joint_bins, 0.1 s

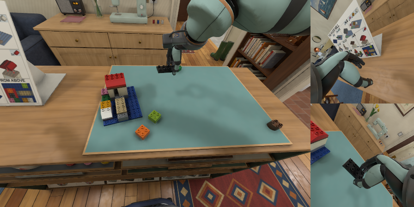R joints 137 70 -95 112 -119 82 -133, 568 -126 132, -1 0 -100, 100 7 -1, 27, tips 13 20 105, 18 59 105, 3 60 105. L joints 153 104 -103 136 131 -126 139, 437 321 151, 0 0 -100, -77 -64 0, 44, tips 12 -11 104, 18 -67 105, 3 -67 105. Torso joints 104. Base. Head -9 32. Camera 252 -13 343, 62 -13 -77, -14 -99 5

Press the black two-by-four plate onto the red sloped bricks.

128 117 129 122 127 129 131 41 128 128 128 128 128 128 128 128 128 128 128 128 128 128 128 128 140 128 128 128 128 128 128 128 128 128 128 128 128 128 128 128
